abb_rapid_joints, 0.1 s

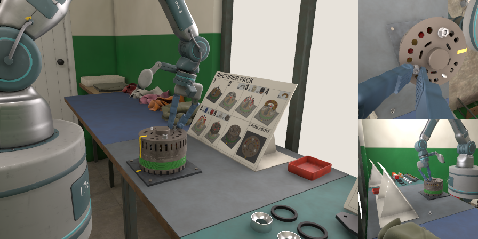R joints -29 35 114 11 45 -65, 402 245 133, -25 1 -97, -96 7 25, 12. Torso joints 255. Camera 328 -631 399, 10 96 -27, 99 -11 0
MoveAbsJ [-29.1,34.6,113.7,11.1,44.6,-65.4], vmax, fine, tool0;
g_MoveTo 11.7;
Set_torso [255.0];

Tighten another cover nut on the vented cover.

MoveAbsJ [-27.9,34.1,114.8,14.6,42.9,-60.1], vmax, fine, tool0;
g_MoveTo 8.9;
